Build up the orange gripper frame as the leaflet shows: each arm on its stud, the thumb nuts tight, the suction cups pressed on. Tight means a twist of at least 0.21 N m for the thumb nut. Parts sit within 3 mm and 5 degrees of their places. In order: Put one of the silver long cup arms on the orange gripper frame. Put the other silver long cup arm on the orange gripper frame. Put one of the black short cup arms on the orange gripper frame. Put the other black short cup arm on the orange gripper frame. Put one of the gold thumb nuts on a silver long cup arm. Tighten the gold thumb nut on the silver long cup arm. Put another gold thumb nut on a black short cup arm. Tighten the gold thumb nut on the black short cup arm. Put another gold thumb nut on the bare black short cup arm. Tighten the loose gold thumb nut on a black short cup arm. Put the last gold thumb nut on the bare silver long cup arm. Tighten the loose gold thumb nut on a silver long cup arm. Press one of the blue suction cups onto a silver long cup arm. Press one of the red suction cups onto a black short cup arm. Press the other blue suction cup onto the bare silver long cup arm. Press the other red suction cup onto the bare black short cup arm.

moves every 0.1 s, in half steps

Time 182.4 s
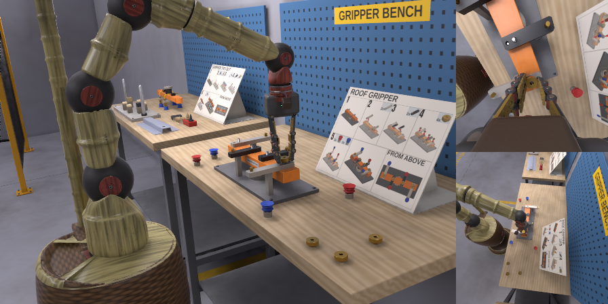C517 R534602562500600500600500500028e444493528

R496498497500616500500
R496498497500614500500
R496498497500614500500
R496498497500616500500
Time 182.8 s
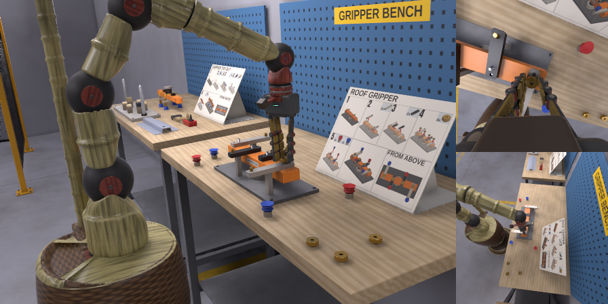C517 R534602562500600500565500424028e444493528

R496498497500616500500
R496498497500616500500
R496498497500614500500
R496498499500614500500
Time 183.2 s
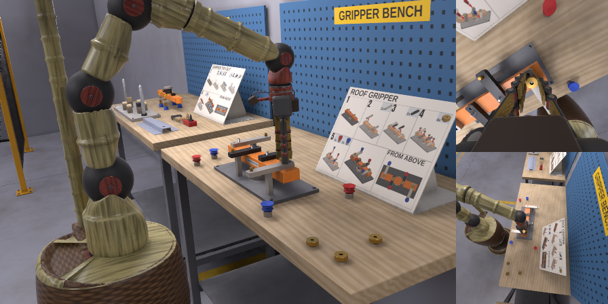C517 R534602562500600500494500400028e444493528

R496498499500616500500
R496498499500616500500
R498498500500614500500
R498498500500614500500
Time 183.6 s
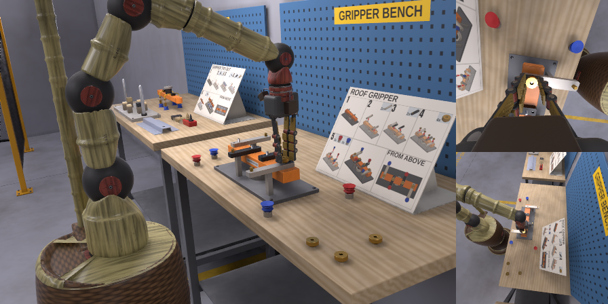C517 R534602562500600500414500450028e444493528

R498498500500616500500
R498498500500616500500
R498498500500614500500
R498498500500614500500
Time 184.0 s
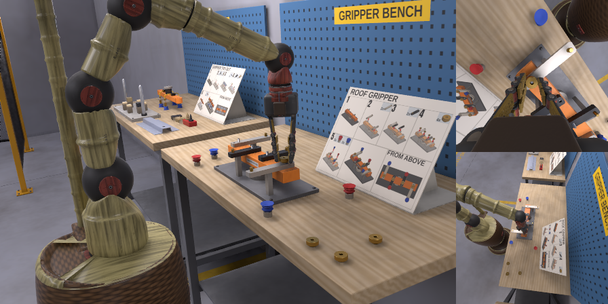C517 R534602562500600500406500534028e444493528

R498498500500616500500
R498498498500608500510
R498498498500572500507
R498498498500534500500
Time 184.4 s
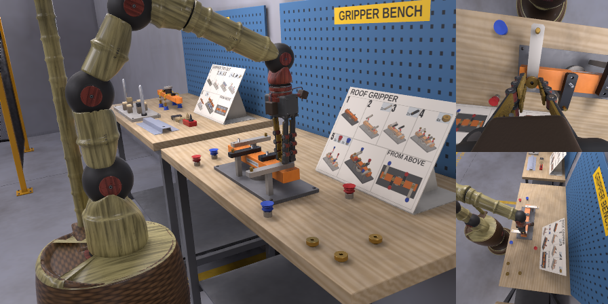C517 R534602562499600500444499583028e444493528

hold
hold
hold
hold
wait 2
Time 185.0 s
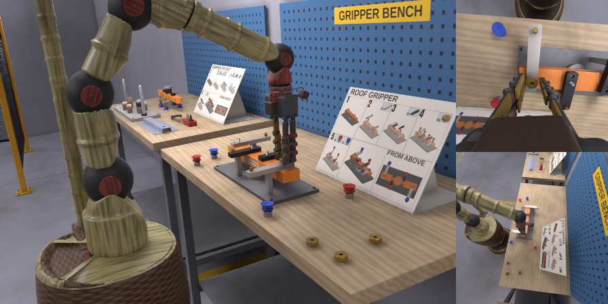C517 R534602562499600500448499585035e444493528

R500498498500452500500
R500498498500404500500
R498496498500386500500
R498496498502384500500
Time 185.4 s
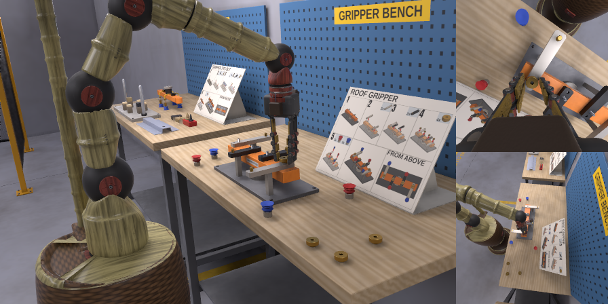C517 R534602562499600500410500543035e444493528

R498496498502384500500
R498498498500386500500
R498498498500386500500
R498496498500386500500
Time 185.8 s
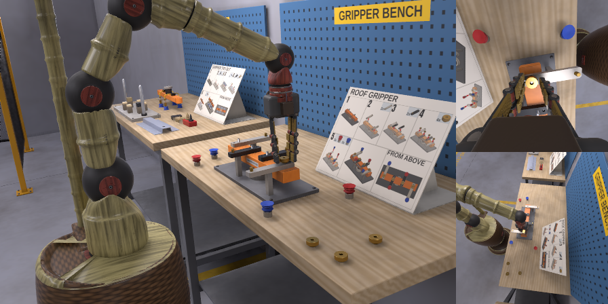C517 R534602562499600500409500459035e444493528

R498496498500386500500
R498496500500384500500
R498498498500384500500
R498498498500386500500
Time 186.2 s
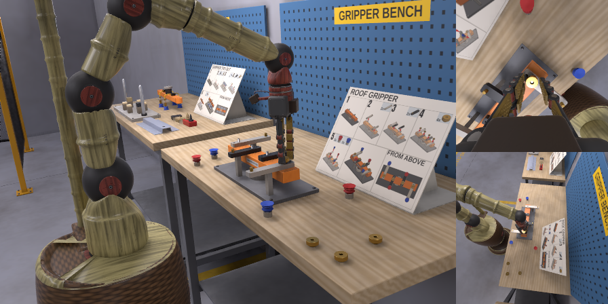C517 R534602562500600500473500404035e444493528

R498498498500386500500
R500496498500384500500
R500496498500384500500
R498496498500386500500
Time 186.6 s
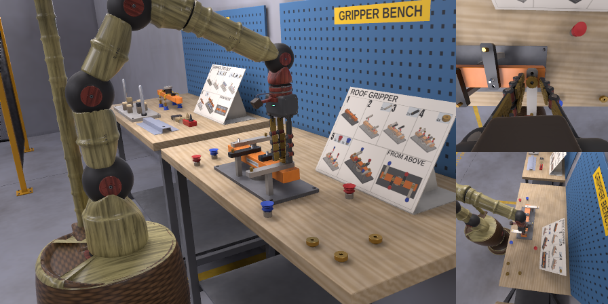C517 R534602562500600500557500418035e444493528

R498498498500386500500
R498498498500386500500
R498498498500386500500
R498496498500384500500
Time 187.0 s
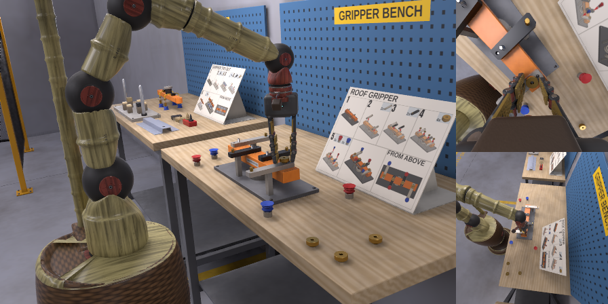C517 R534602562500600500600500490035e444493528

R498496498500384500500
R498496498500386500500
R498498498500386500500
R500498500500392500479
